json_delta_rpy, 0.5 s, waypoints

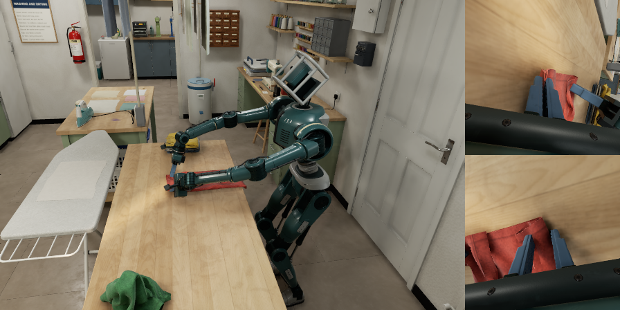R 699 -84 900, 31 23 -92, 0 -97 -24, 27. L 701 78 907, 42 -67 -62, -2 -68 73, 3. Base. Camera 675 1443 1790, -18 -87 -46, -98 19 2

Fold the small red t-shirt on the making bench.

{"right": {"position": {"x": 0.0, "y": 0.0, "z": -2.0}, "rotation": {"roll": 0.0, "pitch": 0.1, "yaw": 0.0}, "grip": 0.10}, "left": {"position": {"x": -0.1, "y": -0.2, "z": -0.2}, "rotation": {"roll": 0.0, "pitch": 0.1, "yaw": 0.1}, "grip": 0.00}, "base": {"forward": 0.2, "left": 0.0, "turn_left": 0.0}}
